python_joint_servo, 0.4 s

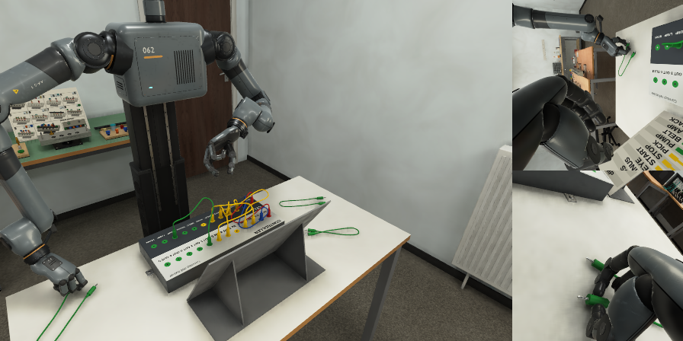R joints 19 75 -103 85 77 29 -12, 259 -453 5, 0 0 -100, 85 53 0, 1, tips 17 34 107, 25 57 108, 6 45 65, -13 42 58. L joints 1 40 -28 121 -111 51 77, 408 3 327, 67 -32 -67, 43 90 0, 25, tips 17 -26 124, 25 -68 125, 6 -67 124, -13 -41 67. Torso joints 900. Base. Camera 1104 -448 763, -68 57 -46, 63 77 2
right.servo_j([0.326, 1.307, -1.794, 1.483, 1.345, 0.507, -0.210])
right.gripper.move(0.001)
right.move_thumb(0.017, 0.034, 0.107)
right.move_index(0.025, 0.057, 0.108)
right.move_middle(0.006, 0.045, 0.065)
right.move_ring(-0.013, 0.042, 0.058)
left.servo_j([0.011, 0.691, -0.487, 2.108, -1.932, 0.883, 1.348])
left.gripper.move(0.025)
left.move_thumb(0.017, -0.026, 0.124)
left.move_index(0.025, -0.068, 0.125)
left.move_middle(0.006, -0.067, 0.124)
left.move_ring(-0.013, -0.041, 0.067)
torso.move(0.900)
base.move(0.000, 0.000, 0.000)

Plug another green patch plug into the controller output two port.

right.servo_j([0.332, 1.364, -1.781, 1.554, 1.353, 0.487, -0.231])
right.gripper.move(0.000)
right.move_thumb(0.018, 0.038, 0.106)
right.move_index(0.025, 0.053, 0.106)
left.servo_j([0.011, 0.691, -0.487, 2.107, -1.931, 0.883, 1.347])
left.move_thumb(0.017, -0.026, 0.123)
left.move_middle(0.006, -0.068, 0.124)
